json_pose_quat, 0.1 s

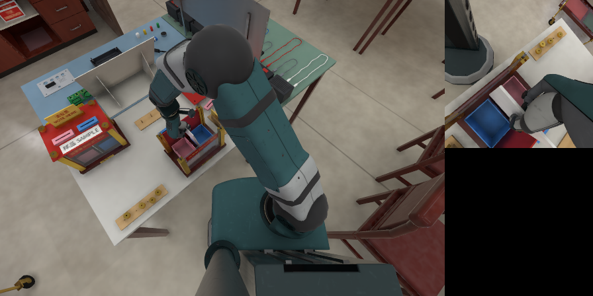R 396 315 1017, 43 -42 -80, -61 51 -60, 0, tips 15 45 121, 20 40 67, 5 41 64. Base. Head 0 66. Camera 0 173 1717, 41 0 -91, 0 -100 0
{"arm": {"position": [0.396, 0.315, 1.017], "rotation": [0.113, -0.395, 0.862, -0.296], "gripper": 0.000, "thumb": [0.015, 0.045, 0.121], "index": [0.020, 0.040, 0.067], "middle": [0.005, 0.041, 0.064]}, "base": [0.000, 0.000, 0.000], "head": [-0.001, 1.151]}

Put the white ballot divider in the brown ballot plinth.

{"arm": {"position": [0.396, 0.316, 0.985], "rotation": [0.116, -0.395, 0.862, -0.295], "thumb": [0.016, 0.059, 0.115], "index": [0.020, 0.039, 0.067], "middle": [0.005, 0.039, 0.064]}}
